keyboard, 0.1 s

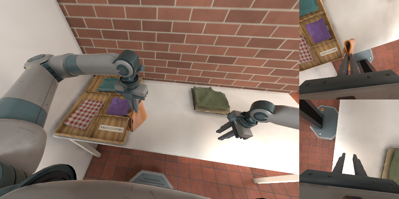R 411 618 245, -14 99 2, 15 0 99, 31. L -75 458 318, 0 100 -1, 95 0 -32, 8. Base. Head 8 50. Camera 1577, 0 77 64, 100 0 0

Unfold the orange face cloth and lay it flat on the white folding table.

R> a6 r6 w8 i1 j3 x3 L> d3 r1 w7 e4 x2
